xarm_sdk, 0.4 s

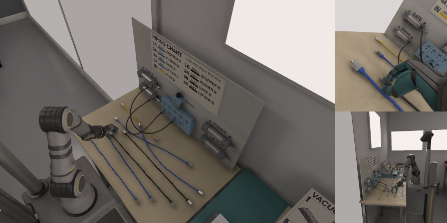R 355 250 15, 10 17 -98, 99 2 11, 21, tips 13 23 104, 18 55 105, 4 56 105. Base. Camera 106 -515 1058, 43 49 -75, 76 -65 1
arm.set_servo_cartesian([354.7, 250.0, 15.1, 173.8, -9.8, 92.3])
arm.set_gripper_position(217)
arm.move_thumb(13.0, 22.5, 104.2)
arm.move_index(17.9, 55.3, 105.2)
arm.move_middle(4.0, 56.1, 105.0)
base.move(0.0, 0.0, 0.0)

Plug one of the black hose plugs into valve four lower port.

arm.set_servo_cartesian([354.6, 249.9, 10.9, 173.7, -9.7, 92.2])
arm.set_gripper_position(124)
arm.move_thumb(12.2, 26.7, 104.2)
arm.move_index(17.9, 50.3, 105.2)
arm.move_middle(3.0, 52.1, 105.0)
base.move(0.0, -0.2, 0.0)
